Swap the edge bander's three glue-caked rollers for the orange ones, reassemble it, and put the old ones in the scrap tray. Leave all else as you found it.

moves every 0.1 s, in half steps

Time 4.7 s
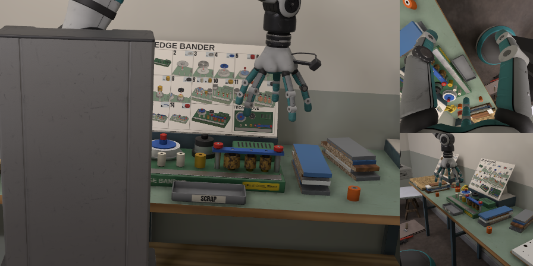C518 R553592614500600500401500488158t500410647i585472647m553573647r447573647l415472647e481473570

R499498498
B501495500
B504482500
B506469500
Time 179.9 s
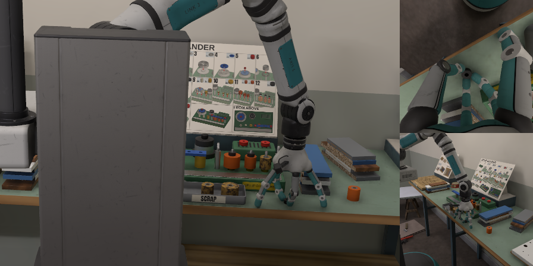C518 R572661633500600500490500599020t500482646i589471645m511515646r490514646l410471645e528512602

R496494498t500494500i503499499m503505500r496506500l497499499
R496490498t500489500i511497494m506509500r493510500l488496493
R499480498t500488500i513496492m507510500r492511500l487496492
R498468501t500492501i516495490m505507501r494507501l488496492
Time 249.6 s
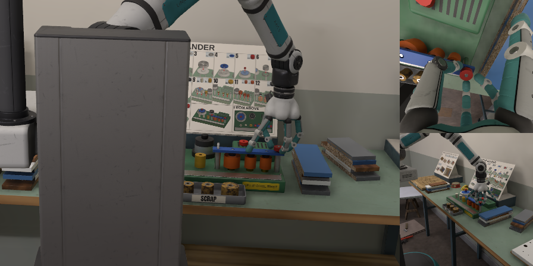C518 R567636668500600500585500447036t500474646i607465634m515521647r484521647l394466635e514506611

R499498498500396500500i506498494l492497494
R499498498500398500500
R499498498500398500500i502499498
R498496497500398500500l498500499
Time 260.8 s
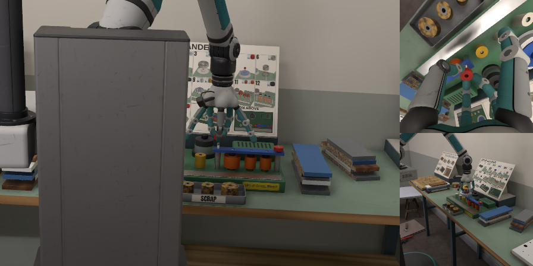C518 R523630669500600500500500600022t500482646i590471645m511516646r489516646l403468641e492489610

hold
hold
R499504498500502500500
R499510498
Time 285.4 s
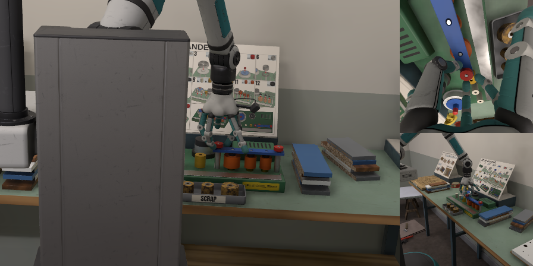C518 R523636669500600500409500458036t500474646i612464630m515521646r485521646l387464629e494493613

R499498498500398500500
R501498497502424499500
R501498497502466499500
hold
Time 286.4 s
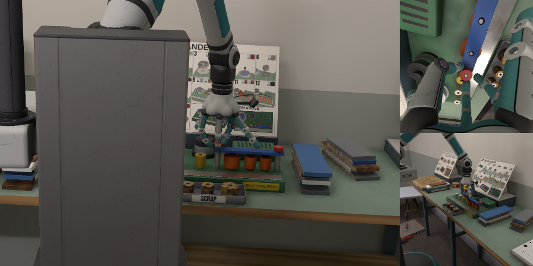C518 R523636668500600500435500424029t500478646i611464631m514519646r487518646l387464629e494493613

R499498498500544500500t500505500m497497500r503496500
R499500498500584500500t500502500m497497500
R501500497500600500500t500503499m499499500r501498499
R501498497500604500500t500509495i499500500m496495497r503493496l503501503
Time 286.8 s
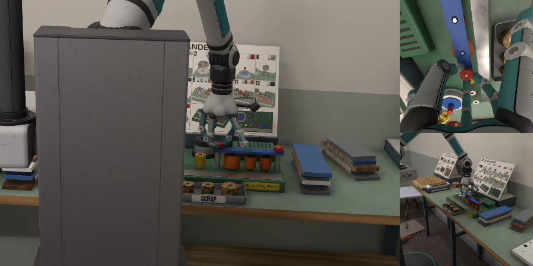C518 R523636669500600500409500458024t500480647i611464631m512517647r489517647l387464629e494493613

R501498497500604500500t500515492i497501503m494491494r506489493l505502505
R499500498500604500500t500516491i494502505m493489493r508487492l506502505
R499498498500604500500t500516491i494502505m493489493r508486492l506502505
R499498498500602500500i494502504l506502505
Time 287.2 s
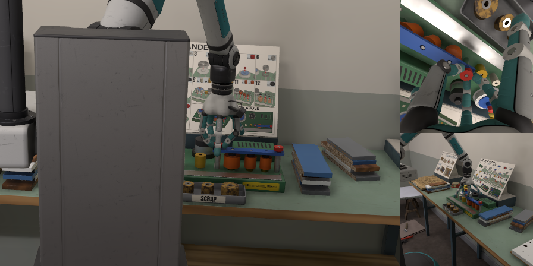C518 R523636669500600500411500545022t500481646i605466636m511515646r490516646l393466634e494493613

R501498497500602500500i495501504l506502505
R501498497500604500500i496501503r507487493l506502504
R501498497500604500500i495502503l506502504
R499498498500604500500i498501502l506502504
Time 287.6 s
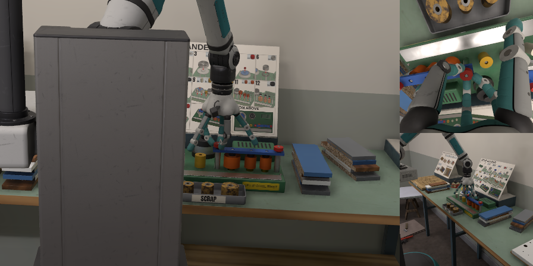C518 R523636669500600500469500595022t500482646i600468640m512515646r490516646l400468640e494493613

R499498498500604500500l507502504
R501498497500602500500i498500501m492490494r506486492
R501498497500602500500i499500501
R499498498500604500500l504501502
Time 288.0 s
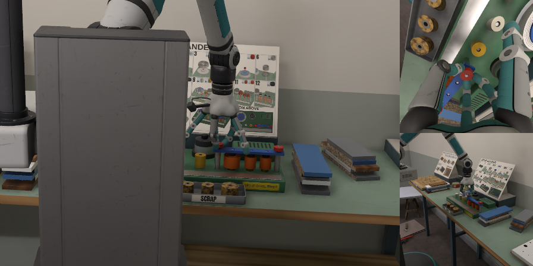C518 R523636669500600499546501589022t500481646i597468642m511515646r490516646l407470643e494493613

R499498498502604499500i499500500
R501498497502604499500i501500499l503501501
R501498497500604500500
R501498497501602502500i498501501l502501501
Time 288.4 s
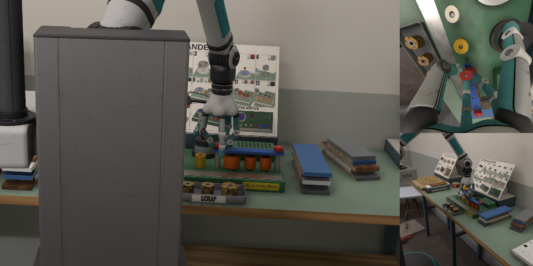C518 R523636669500600500593500538022t500481646i597468642m511515646r489516646l410471645e494493613

R501498497500602500500
R499498498500604500500
R499498498500604500500i497501502m493490494
R501498497500604500500
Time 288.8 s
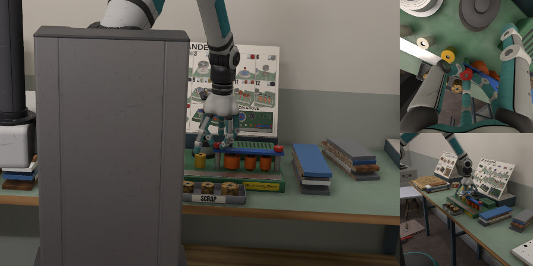C518 R523636669500600500587500451022t500481646i595469643m511515646r489516646l411471645e494493613

R501498497500604500500
R499498498500602500500
R499498498500602500500
R499498498500604500500
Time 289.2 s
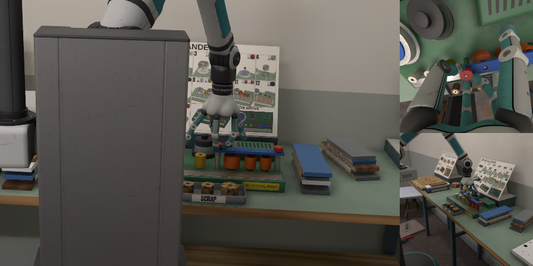C518 R523636669499600500527500404022t500481646i593470644m511515646r489516646l411471645e494493613

R499498498500604500500
R499498498500576500500
R499498498499532498500
hold
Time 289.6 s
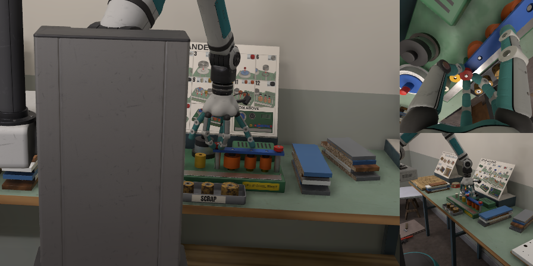C518 R523636669500600500473500404022t500481646i593470644m511515646r489516646l411471645e494493613

R499498498500500500500t500513493i501500499m495492495r505488494
Rt500511494m496493496r504490495
Rm496494496
Rt500505498i500499500m498497499r502495498
Rt500501500i499500501m499500500r500499500
Rt500499500i499500501m500501500r500501500
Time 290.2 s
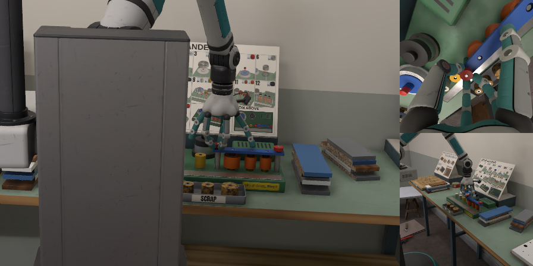C518 R523636669500600500473500404024t500480647i593469644m512516646r489517647l411471646e494493613

R501498497502498499500r500500499
R501500497502472499500t500499499m501500499r499500499
R499500498500430500500t500499499m501501499r499501499
R499498498500404500500t500495500i503499498m504504500r497504500l497499499
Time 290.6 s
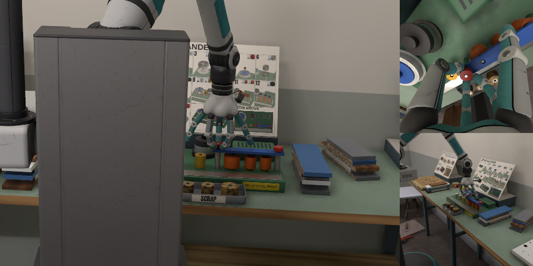C518 R523636669500600500499500400027t500479646i593470644m512517646r487517646l411471645e494493613

R499498498500398500500t500494500i510497494m504505500r497505500l487496493
R501498497500398500500t500496500i511497493m503503501l484494490
R501498497500398500500i510497493m501501501r499501500l484495489
R501498497500398500500l487496490
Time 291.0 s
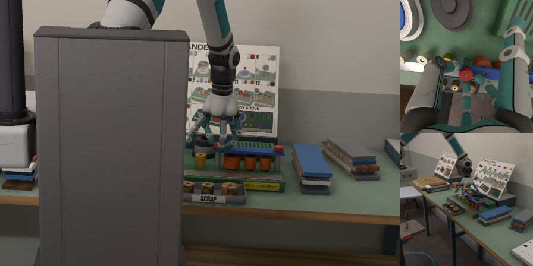C518 R523636669500600500577500436037t500474646i603467638m516521647r485521646l395466636e494493613

R498498497500398500500i509497492l491497493
R499498498500398500500i509497492l495498495
R499498498500396500500i509497492l498499498
R499498498500396500500l498499498
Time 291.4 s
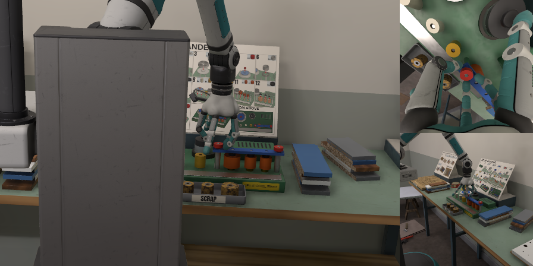C518 R523636669500600500600500510036t500474646i609465633m515521647r485521646l390464632e494493613

R499498498500398500500i504499496l497499497
R501498497500398500500i504499496
R501498497500398500500
R499498498500398500500i502499498l498499498
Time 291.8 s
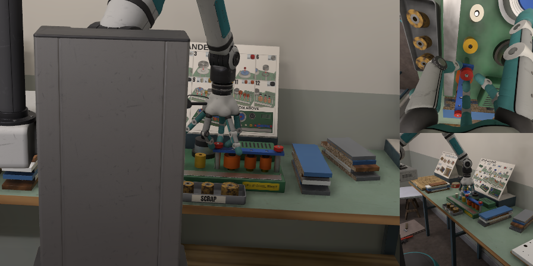C518 R523636669500600500563500577036t500474646i611464631m515521647r485521646l389464631e494493613

R499498498500398500500i502499498
R499498498500398500500i503499497
R501498497500398500500l499500499
R501498497500398500500i503499497
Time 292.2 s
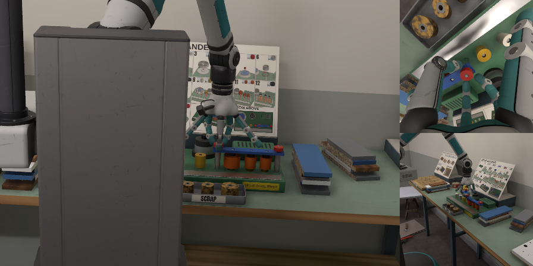C518 R523636669500600500500500600036t500474646i611464631m515521647r485521646l387463629e494493613

R499500498500398500500
R499500498500398500500l499500499
R499498498500424500500
R501496497500468500500
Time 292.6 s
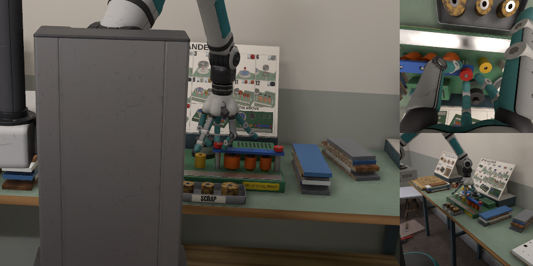C518 R523636669500600500433500574036t500474646i611464631m515521647r485521646l389464631e494493613

hold
R499498498500500500500
hold
Ri502499498
Rt500503501m497497500r502498501
Rt500504501m497496500r502497501
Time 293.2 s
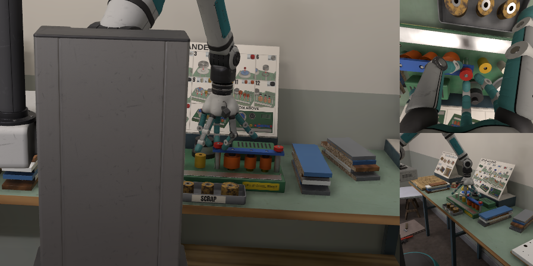C518 R523636669499600500433500574034t500475647i612463630m514520647r485520647l389464631e494493613

R501498497502502499500t500505500i501500499m497496500r503496500
Rt500506500m497495500r503495500
R499498498500528500500t500503499m499498499r502498499
R499498498500568500500t500507497i499500501m496495497r504495497l500500499
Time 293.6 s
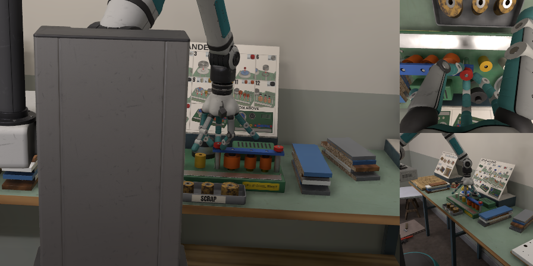C518 R523636669500600500446500584025t500480647i611464631m513516647r488517647l389464631e494493613

R499500498500592500500t500512493i497501503m493491494r507490494l503501502
R499498498500600500500t500515491i494502505m491489492r508488492l506502505
R499498498500600500500i492502506m491490493l506502505
R499498498500600500500t500515492i493502505m491489493r507488493l504501503
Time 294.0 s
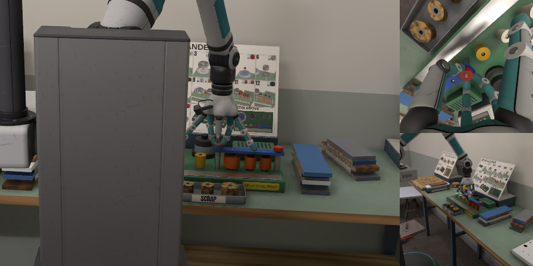C518 R523636669500600500518500598022t500481646i604466636m512515646r489516646l398467638e494493613

R499496498500600500500i494502505l502501502
R501498497500600500500i494502504
R501498497500600500500i494502504l501500500
R499496498502602499500
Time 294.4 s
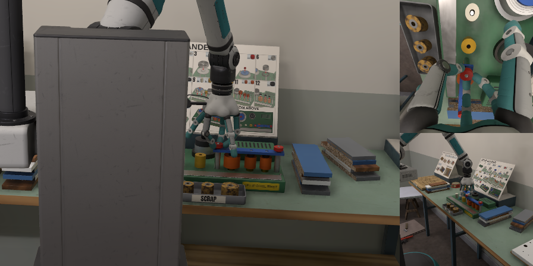C518 R523636669500600500582500557022t500481646i598468641m512515646r489516646l401468640e494493613

R499498498502602499500i496501502l502500501
R501498497501600502500i496501502m491490493l505501503
R501496497501600502500
R499498498500600500500i496502502l504502502
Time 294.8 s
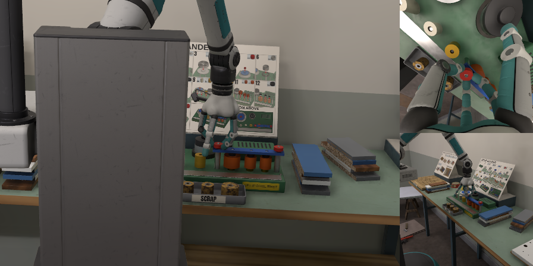C518 R523636669500600500599500484022t500481646i594469643m511515646r489516646l405469642e494493613

R499498498500600500500
R501496497500600500500i496501502l502501501
R501496497500600500500i497501501m492489493l503501502
R499498498500600500500
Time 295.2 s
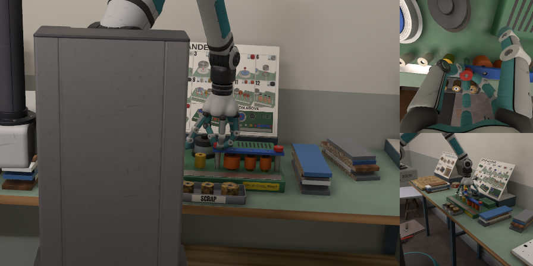C518 R523636669500600500559500420022t500481646i590471645m512515646r489516646l407470644e494493613

R501498497500600500500
R501496497500594500500
R501496497500584500500m489491493r506488493l500500499
R498498497500572500500
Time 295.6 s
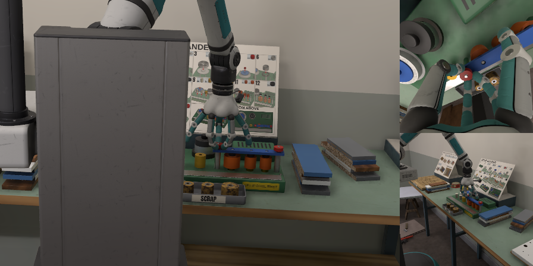C518 R523636669499600500495500400022t500482646i589471645m514512646r491518646l409471645e494493613

R498498497500560500500m487494494r503485493l500500499
R498496497499538498500m486495494r502485493l502500501
hold
hold
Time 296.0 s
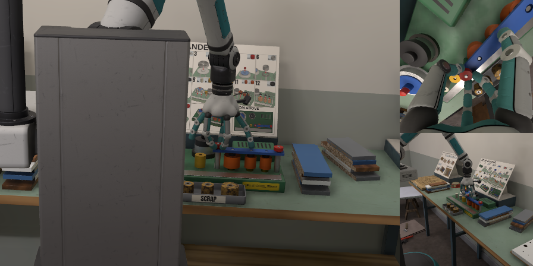C518 R523636669500600500473500404022t500482646i589471645m514512646r492518646l410471645e494493613

Rt501513492m489494494r504487494
Rt500506497m494498498r501494498l499500500
Rt500499500m500501500r499500500
Rm500501500r499500500
Rm500501500r499500500
R499496498t500500499m500501500r499501500
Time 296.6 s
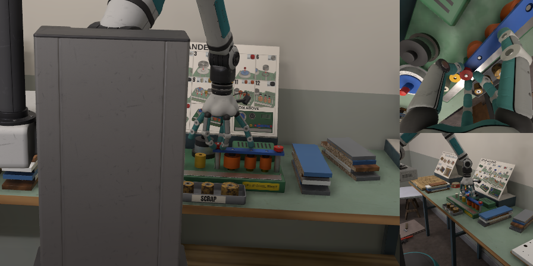C518 R523636669500600500473500404026t500479647i589471645m516513646r492519646l410471645e494493613

R499494498t500499500m500502500r498502500
R499488498t500495500i504499498m502506500r496504500l496499498
R501474497t500490500i514495492m503510500r493506500l489497493
R501460497t500488500i516495491m504512500r491508500l484495490
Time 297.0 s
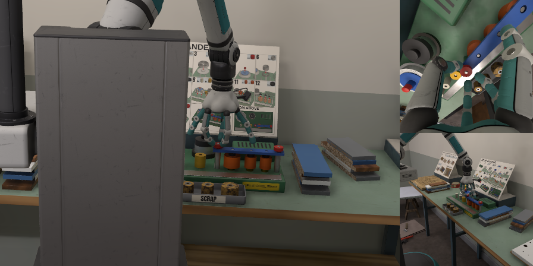C518 R523632669500600500473500404038t500472646i596469641m518520646r487523646l404469642e493491612

R499442496t500488500i513496492m505512500r490509500l484495489
R499428491t500489500i511496492m506511500r490509500l488496491
R499426479t500489500i508497493m507511500r491510500
R499434462t500491500i507498494l496498496
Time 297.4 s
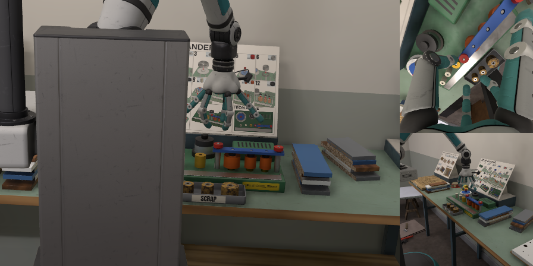C518 R523617665500600500473500404067t500458646i610464632m524533646r476534646l390464632e489483604

R500444445i503499497l497499497
R498452432i504499496
R498464439m501501500l497499497
R499478455
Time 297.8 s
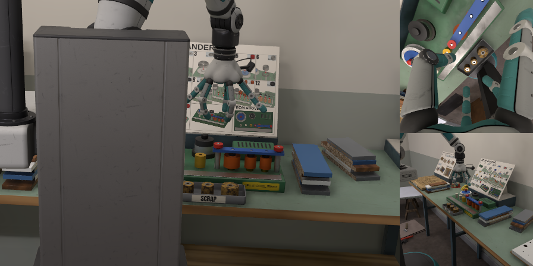C518 R523608653500600500473500404075t500454646i610464631m527536646r474537646l389464631e485475591

R500490478
R500498493
hold
hold
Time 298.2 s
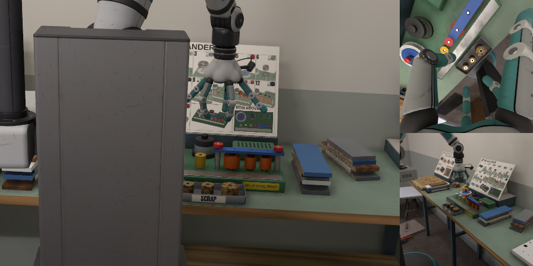C518 R523608651500600500473500404075t500454646i610464631m527536646r474537646l388464630e485474589

hold
hold
R502498499
hold
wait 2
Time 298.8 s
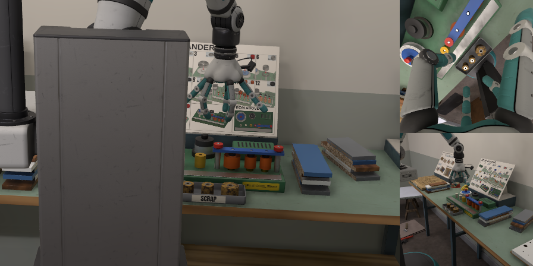C518 R523608651500600500473500404075t500454646i610464631m527536646r474537646l388464630e485474589

hold
hold
hold
hold
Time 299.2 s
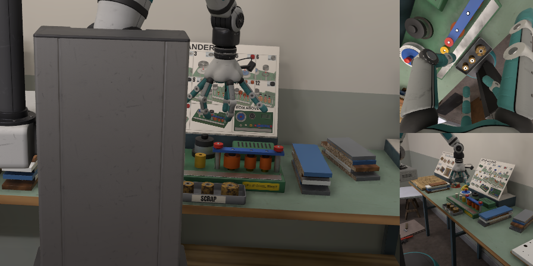C518 R523608651500600500473500404075t500454646i610464631m527536646r474537646l388464630e485474589

hold
hold
hold
hold
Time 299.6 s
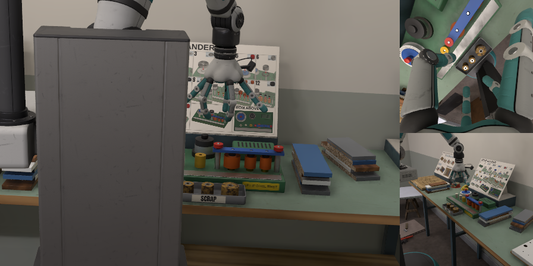C518 R523608651500600500473500404075t500454646i610464631m527536646r474537646l388464630e485474589

done
